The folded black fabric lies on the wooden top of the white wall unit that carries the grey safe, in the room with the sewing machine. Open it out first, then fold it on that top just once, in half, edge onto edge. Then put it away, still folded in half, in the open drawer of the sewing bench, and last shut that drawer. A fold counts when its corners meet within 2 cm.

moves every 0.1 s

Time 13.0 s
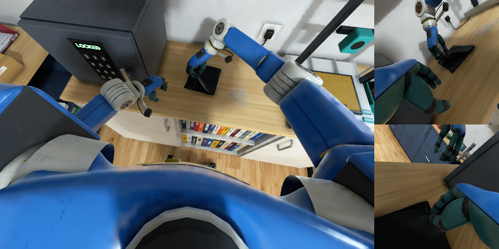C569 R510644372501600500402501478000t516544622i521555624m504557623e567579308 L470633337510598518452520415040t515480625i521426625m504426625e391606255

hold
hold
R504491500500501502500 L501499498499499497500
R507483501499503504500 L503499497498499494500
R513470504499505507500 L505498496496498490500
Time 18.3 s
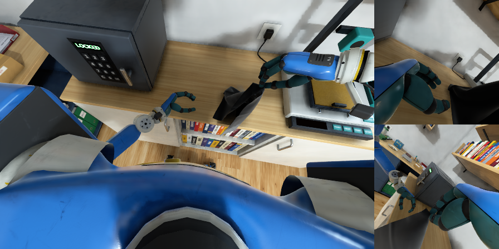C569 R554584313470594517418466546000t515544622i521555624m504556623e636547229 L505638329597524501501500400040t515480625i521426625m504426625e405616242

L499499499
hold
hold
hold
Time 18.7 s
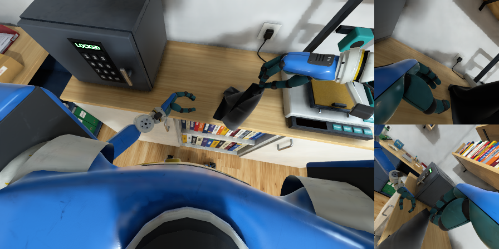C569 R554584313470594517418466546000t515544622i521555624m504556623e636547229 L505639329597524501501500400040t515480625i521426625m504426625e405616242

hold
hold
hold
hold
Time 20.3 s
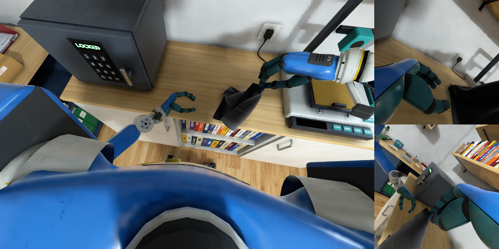C569 R554583313470594517418466546000t515544622i521555624m504556623e636547229 L505638329597524501501500400040t515480625i521426625m504426625e405616242

hold
hold
hold
hold
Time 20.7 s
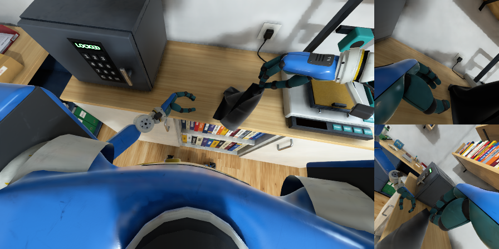C569 R554584313470594517418466546000t515544622i521555624m504556623e636547229 L505639329597524501501500400040t515480625i521426625m504426625e405616242

hold
hold
hold
hold
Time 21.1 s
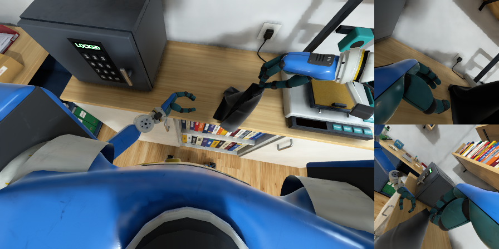C569 R554583313470594517418466546000t515544622i521555624m504556623e636547229 L505638329597524501501500400040t515480625i521426625m504426625e405616242

hold
hold
hold
hold
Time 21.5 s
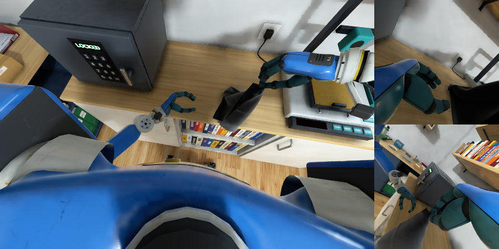C569 R554584313470594517418466546000t515544622i521555624m504556623e636547229 L505639329597524501501500400040t515480625i521426625m504426625e405616242

hold
hold
hold
hold
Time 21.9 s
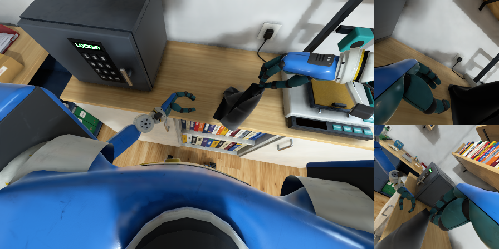C569 R554584313470594517418466546000t515544622i521555624m504556623e636547229 L505638329597524501501500400040t515480625i521426625m504426625e405616242

hold
hold
hold
hold
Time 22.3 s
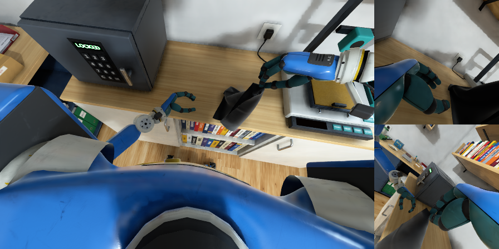C569 R554583313470594517418466546000t515544622i521555624m504556623e636547229 L505638329597524501501500400040t515480625i521426625m504426625e405616242

hold
hold
hold
hold
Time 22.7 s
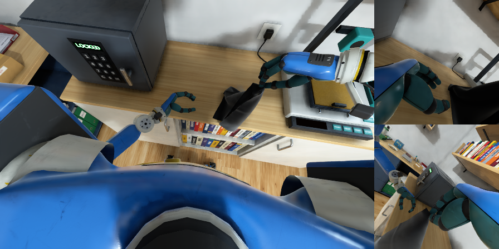C569 R554584313470594517418466546000t515544622i521555624m504556623e636547229 L505639329597524501501500400040t515480625i521426625m504426625e405616242

hold
L505500495500503499500t500495500i500505500m500505500
L513501491500507499500e486493526
L521505486500512499500t500495500i500505500m500505500e492496530
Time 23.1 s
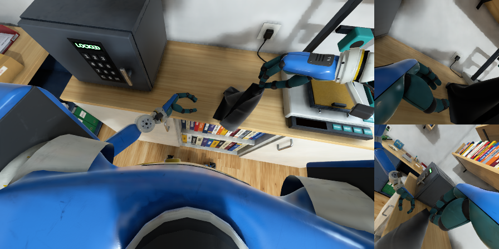C569 R554583313470594517418466546000t515544622i521555624m504556623e636547230 L508639327597523497497500400033t515477625i521430625m504429625e402615247

L527506481500516499500t500496499m500501499e509506516
L533507477500518498500t500498500i500502500m500502500e522513508
L538506474500520497500t500493499i500505499m500503500
L537506476500518498500t499500500i500501500m500501500
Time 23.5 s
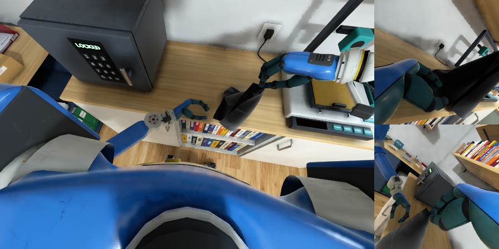C569 R554583313470594517418466546000t515544622i521555624m504556623e637547229 L521642318594521474473500404025t516473624i521433625m504432625e409619252

L533506480500514499500
L526507484500508499500
L522507487500504499500t500501500i500499500
L519506488
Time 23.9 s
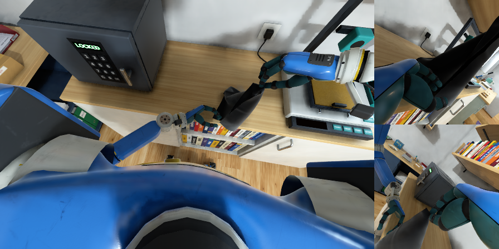C569 R554584313470594517418466546000t515544622i521555624m504556623e636547229 L532645310590519461460501408026t515474624i521433625m504432625e417622255

L517505489
L513503492
L509502495
L504501497
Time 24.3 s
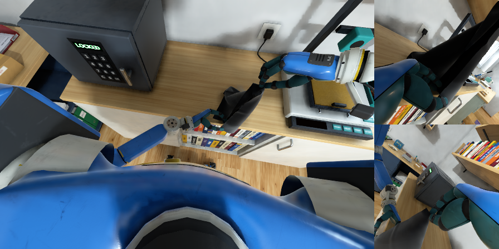C569 R554583313470594517418466546000t515544622i521555624m504556623e636547229 L539647307590519461460501408026t515473624i521433625m504432625e421624255

hold
hold
hold
hold
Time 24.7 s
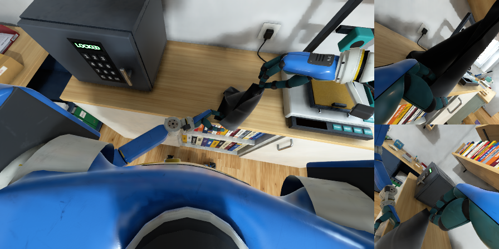C569 R554583313470594517418466546000t515544622i521555624m504556623e636547229 L539647307590519461460501408026t515473624i521433625m504432625e422624255

hold
Lt500499500i500502500m500502500
Lt500496500i500505500m500504500
Lm500504500
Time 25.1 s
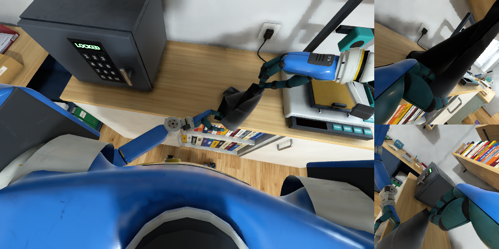C569 R554583313470594517418466546000t515544622i521555624m504556623e636547229 L539647307590519461460501408023t515472624i521435625m504434625e421624255

Lt500496500i500505500m500504500
Lt500497500i500505500m500504500
Lt500497500i500505500m500504500
Lt500497500i500505500m500504500
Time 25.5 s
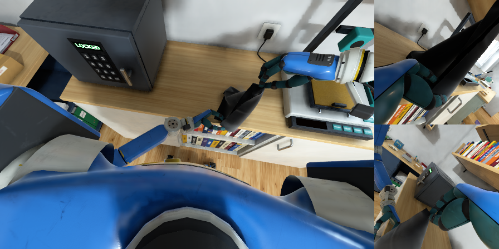C569 R554583313470594517418466546000t515544622i521555624m504556623e636547229 L539647307590519461460501408012t515468624i521441626m504439625e422624255

Lt500496500i500505500m500504500
Li500506500m500504500
Lt500496500i500506500m500504500
Lt500496500m500505500
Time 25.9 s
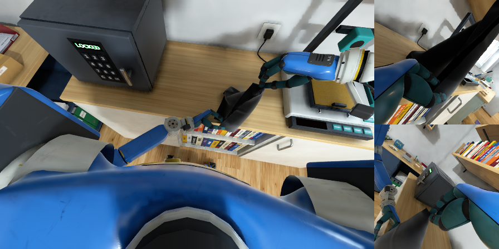C569 R554583313470594517418466546000t515544622i521555624m504556623e636547229 L539647307590519461460501408003t515464624i521447626m504444625e422624255

Lt500496500i500506498m500505500
Lt500496500m500505500
Lt500495500m500505500
Lt500493500m500505500
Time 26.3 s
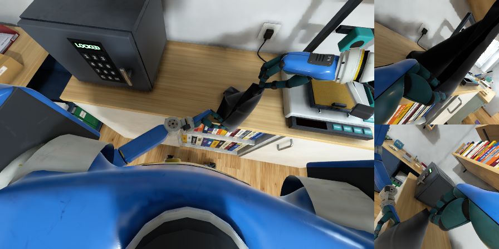C569 R554583313470594517418466546000t515544622i521555624m504556623e636547229 L539647307590519461460501408000t514462625i522450625m504450625e421624255

Li499501500m500501500
Lt501490497i499505498m500502498
Lt502485494i499510496m500505497
Lt502482493i499512495m500507497
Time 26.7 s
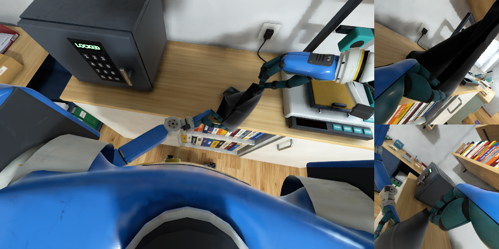C569 R554583313470594517418466546000t515544622i521555624m504556623e636547229 L539647307590519461460501408000t514461625i522450626m504450626e421624255

hold
Lt502483494
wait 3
R499497502501500500500 L494493503502499502500
R500494506501501501500 L489486507504497505500
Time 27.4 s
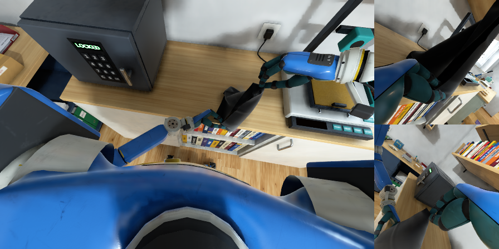C569 R554583313470594517418466546000t515544622i521555624m504556623e636547230 L538647308590521461460501408000t515461625i523450625m503452626e420623256

R501491511501501502500 L482478511506495506500e474489513
R501489515501501502500 L478471513509494507500e484494493
R502488518502502503500 L475466516510493509500e497500473
R503486519503503503500 L472461520512492511500e506503468
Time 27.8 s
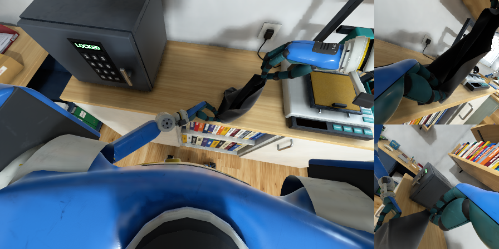C569 R555580319468593519420462547000t515544622i521555624m504556623e637550233 L531637313590534471467507406000t515461625i523450625m503452626e414621253

R505485520503503504500 L472459523513491513500e511505474
R506485522503503504500 L475458526514490513500
R506485523503504504500 L479457529514490513500
R506485524504505504500 L482456530514490513500
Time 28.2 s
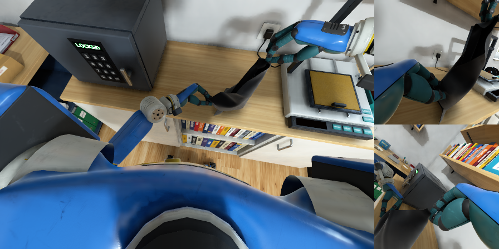C569 R557574329463590524425456549000t515544622i521555624m504556623e636554238 L520621325584553491477520405000t515461625i523450625m503452626e419623247

R506485523504505504500 L484455529514490513500
R506486522504505505500e498505512 L484456528514491513500
R506485521504505505500 L484456528514491513500
R506485522504504504500 L484456529514490513500
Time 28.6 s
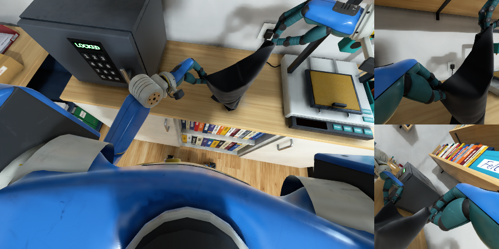C569 R560568339459586531431449551000t515544622i521555624m504556623e636556243 L513604338572568513485535407000t515461625i523450625m503452626e426625257

R506486523503505504500 L487457531513490512500
R507488525504506504500 L490457533513491512500
R507489527505507505500 L494457535514491513500
R507490528505507505500 L498458537514491513500
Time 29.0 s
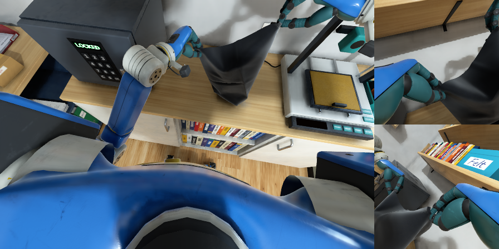C569 R563563349457581539439442554000t515544622i521555624m504556623e635559248 L509587352556575535489549414000t515461625i523450625m503452626e432622276

R508492529505508504500 L501459539513490512500
R508491530505508504500e496503516 L502458540513490512500
R508492530505508504500e496501516 L502459540513491512500
R508492530505509504500 L502461541513492512500
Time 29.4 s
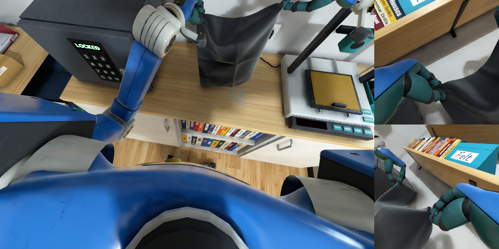C569 R567561362456576548448435556000t515544622i521555624m504556623e633561254 L509571369537575555490562422000t515461625i523450625m503452626e440614297

R508494533505510504500 L502468542512492511500e517476534
R507495537505510503500 L504476544510494508500e516479526
R507498541504511503500 L506486546507496505500
R507499544504512502500 L506493547505497504500
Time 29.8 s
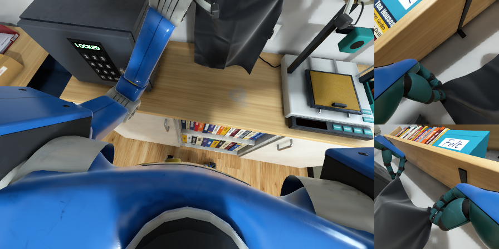C569 R570559378460571558460429558000t515544622i521555624m504556623e630562262 L510561388523571567488570430000t515461625i523450625m503452626e445604309

R507500546504512501500 L506497547504497503500
R507500546504512501500 L506497547503498502500
R507500546504513502500 L506497546503499502500
R507500544503512502500 L506498544503499502500
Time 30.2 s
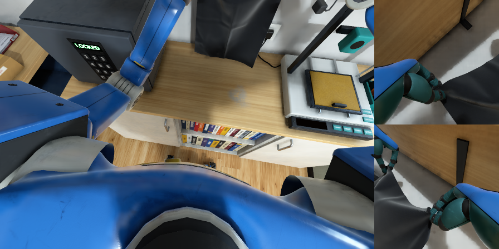C569 R574560397469567568472425560000t515544622i521555624m504556623e624562274 L513560407517569570487572432000t515461625i523450625m503452626e449596316

R506500536503510501500 L505499537503499501500
R504499526502508500500 L503499527502499501500
R502498514501505500500 L501499514
R500497505 L500498504
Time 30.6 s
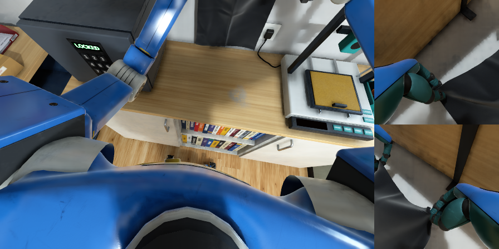C569 R576561409475565572479424561000t515544622i521555624m504556623e618566282 L515561419514568572486574434000t515461625i523450625m503452626e452591319

R500498499501501500500 L499498499501500499500
hold
R498499498
hold
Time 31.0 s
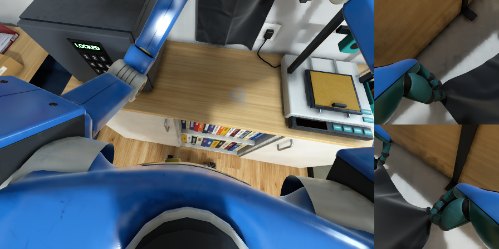C569 R577560410476564573479423561000t515544622i521555624m504556623e617566283 L515560420515567573487574434000t515461625i523450625m503452626e453591320

hold
hold
hold
R497497498 L497498498
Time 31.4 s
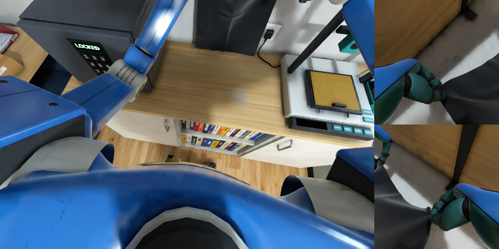C569 R576561410476564573479423561000t515544622i521555624m504556623e617567283 L515560420515567573487574434000t515461625i523450625m503452626e453591320

Le497497502
hold
hold
hold
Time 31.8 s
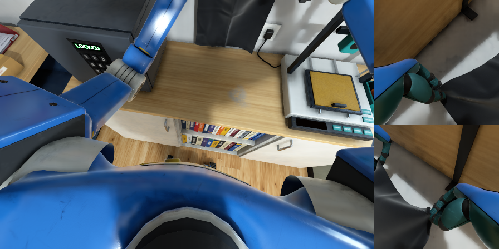C569 R576561409476564573479423561000t515544622i521555624m504556623e617567283 L514561420515567573487574434000t515461625i523450625m503452626e452591320

hold
R499498498
hold
hold
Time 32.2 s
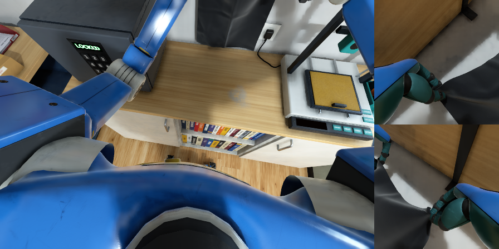C569 R576561409476564573479423561000t515544622i521555624m504556623e617567283 L514561420515567573487574434000t515461625i523450625m503452626e452591320

hold
hold
hold
hold
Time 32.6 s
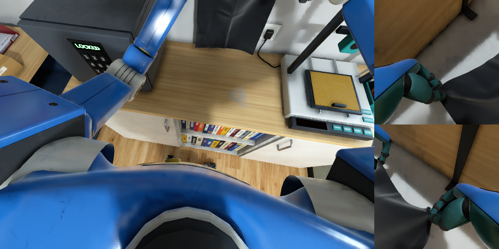C569 R576561409476564573479423561000t515544622i521555624m504556623e617567283 L514561420515567573487574434000t515461625i523450625m503452626e452591320

hold
hold
hold
hold
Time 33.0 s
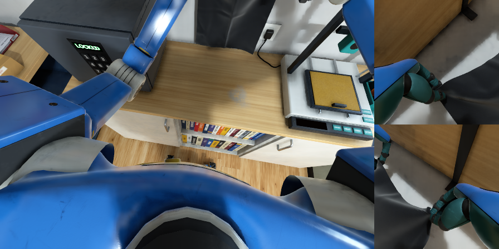C569 R576561409476564573479423561000t515544622i521555624m504556623e617567283 L514561420515567573487574434000t515461625i523450625m503452626e452591320

hold
hold
hold
hold
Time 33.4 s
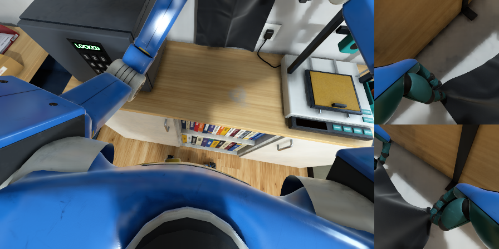C569 R576560409476564573479423561000t515544622i521555624m504556623e617567283 L514561420515567573487574434000t515461625i523450625m503452626e452591320

hold
hold
hold
hold
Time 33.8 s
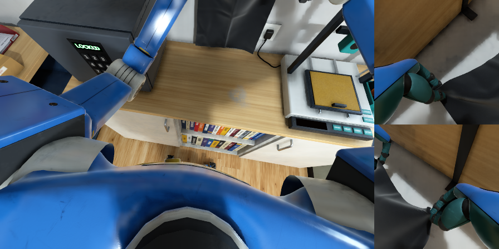C569 R576560409476564573479423561000t515544622i521555624m504556623e617567283 L514561420515567573487574434000t515461625i523450625m503452626e452591320

hold
hold
hold
hold
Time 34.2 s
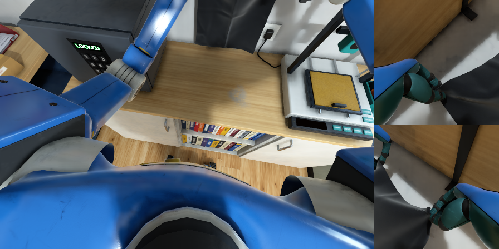C569 R576561409476564573479423561000t515544622i521555624m504556623e617567283 L514561420515567573487574434000t515461625i523450625m503452626e452591320

hold
hold
hold
hold
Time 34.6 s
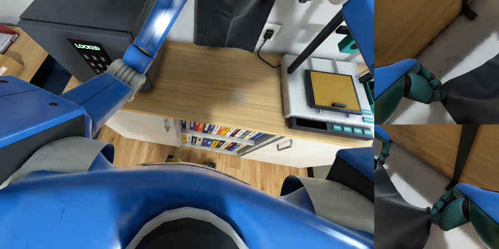C569 R576561409476564573479423561000t515544622i521555624m504556623e617567283 L514561420515567573487574434000t515461625i523450625m503452626e452591320

R497504493499500500500 L498504493
R496510485498500499500 L497510486499501501500
R494519473497501499500 L495519474497502501500
R492524463496502499500 L492524463496503501500
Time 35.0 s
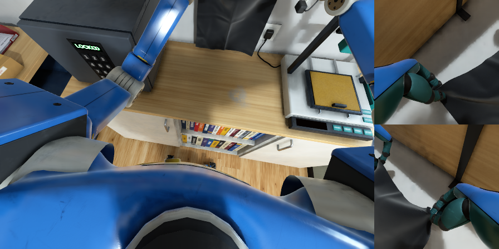C569 R575567402477567571479426564000t515544622i521555624m504556623e619571278 L513567413515569571485572432000t515461625i523450625m503452626e450595317

R490529455496502499500 L491529455496504501500
R490528452496503499500 L490528453496505501500
R490530452496504499500 L489530452496505501500e476527471
R490532453497503499500 L489533452497505501500e475527468
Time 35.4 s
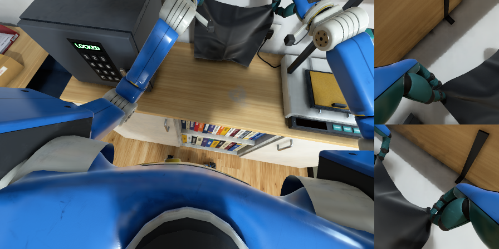C569 R572579384481571568482429568000t515544622i521555624m504556623e620585265 L510579394519573566480569430000t515461625i523450625m503452626e442607306

R490535456499502499500 L490536455499505500500e475527461
R490538458501501500500 L491538457501504499500e477527455
R491540460 L491540459503504498500
R492541460502500501500 L491542460504504498500
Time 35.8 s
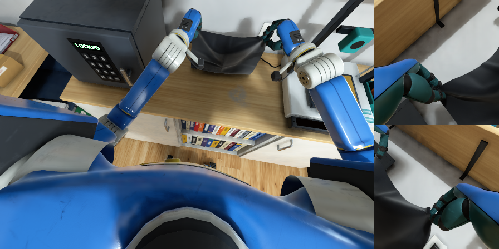C569 R569595367482570569483429568000t515544622i521555624m504556623e617598247 L507595377524571566476570433000t515461625i523450625m503452626e432618288

R492540461503500501500 L491542460504504499500
R492541461503500500500 L492542460504504499500
R492542461503500500500 L492543460504503498500
R492542461503500501500 L492542460504503498500
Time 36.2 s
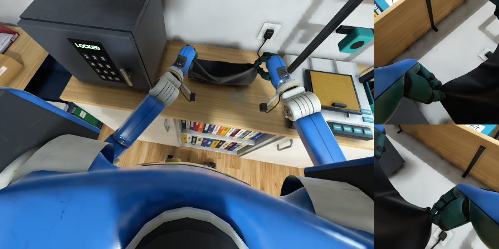C569 R567612352482567572483426565000t515544622i521555624m504556623e609607227 L505612362529567569475575438000t515461625i523450625m503452626e426624263

R492542461 L492542460503504498500
R492542461502500501500 L492543460504504498500
R493541462503500500500 L492542461504504498500
R493542461503500500500 L492543460504503498500
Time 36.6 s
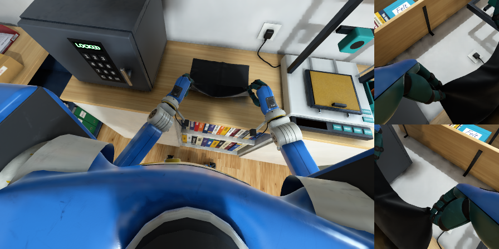C569 R564629336481564575484423562000t515544622i521555624m504556623e600611209 L502630346534562571473578444000t515461625i523450625m503452626e428624236

R493540461503499501500 L492541460504504498500
R493540460503499501500 L492541459504504498500
R493537460503498501500 L492538459505504498500
R492534459502498501500 L492535459505503497500e528482464
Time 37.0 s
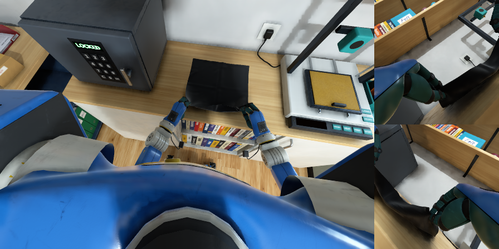C569 R561645321479560577484420558000t515544622i521555624m504556623e592609196 L499646330539557573473582450000t515461625i523450625m503452626e444618212

R493528464502498501500 L493529464504502497500e508487478
R494522471 L493522471503502498500e496492487
R495514481 L494515481e495496493
R497507490500499500500 L496508490e498498496
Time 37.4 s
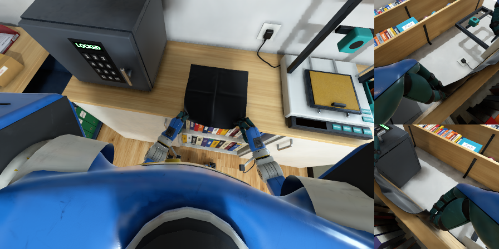C569 R560653310477559578484419557000t515544622i521555624m504556623e588607189 L498654319542553574474585454000t515461625i523450625m503452626e446614205

R499502496 L499503496500500500500e499499498
hold
L500500500t502487496i498508497m501504498
Lt501490497i498506498m501503498
hold
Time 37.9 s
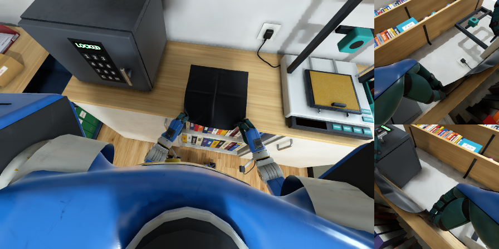C569 R560654309477559577484419557000t515544622i521555624m504556623e589607189 L497655318542553574474585454000t515461625i522450626m504451626e446614204

hold
hold
R500500502 Lt501488496i499508497
Lt502487496i498509497m501504498
Lt502486496
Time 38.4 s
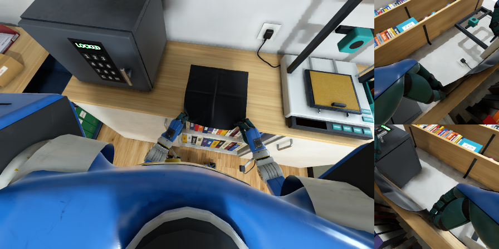C569 R560654310477559577484419556000t515544622i521555624m504556623e589607189 L497655318542553574474585454000t515461625i521450626m504451626e445614205

Lt502486495i498510496
Lt502484494m500505497
Lt502483494i499511496m500506497
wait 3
Ri500496499 Lt502484495i500509497m500504498
Rt501496501i500502500m500505501 Lt502495497i500499499m500495499
Rt500485502i500510501m500510502 Lt501511499i500485501m500486500
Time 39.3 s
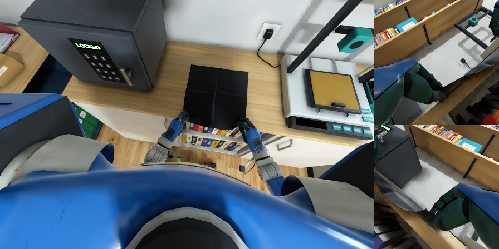C569 R560654310477559577484419557000t515542622i521556624m504559624e589607189 L497655318542553574474585454000t514461625i521450626m504449625e445614204

Rt500481503i500514502m500512502 Lt501518500i499483500m500482500
Rt500485502i500511501 Lt501518500i500479499m500482500
Rt500489501 Lt500510500i500487499
Rt500489501i500502500
